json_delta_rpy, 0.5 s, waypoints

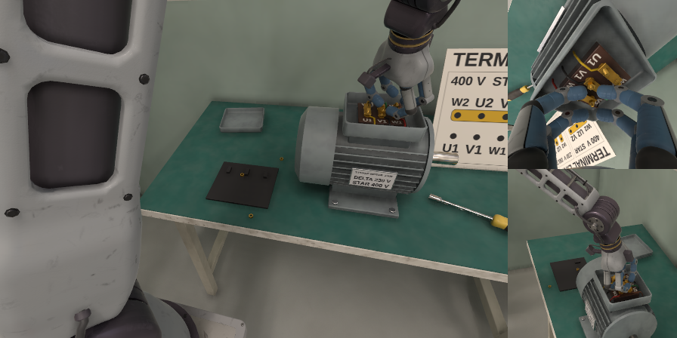R 821 -343 237, 34 -11 -94, 70 70 17, 12, tips 18 -14 130, 18 14 131, -18 13 130, -18 -13 131. Base. Camera 275 -214 535, 70 23 -68, 25 -96 -7

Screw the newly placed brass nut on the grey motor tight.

{"arm": {"position": {"x": 2.5, "y": 5.1, "z": -4.1}, "rotation": {"roll": -2.7, "pitch": 4.7, "yaw": 15.3}, "thumb": {"thumb_x": 0.0, "thumb_y": 0.5, "thumb_z": 0.0}, "index": {"index_x": 0.0, "index_y": 0.1, "index_z": -0.1}, "middle": {"middle_x": 0.0, "middle_y": 0.3, "middle_z": 0.2}, "ring": {"ring_x": 0.0, "ring_y": -0.2, "ring_z": 0.1}}, "base": {"forward": 0.1, "left": 0.0, "turn_left": 0.0}}
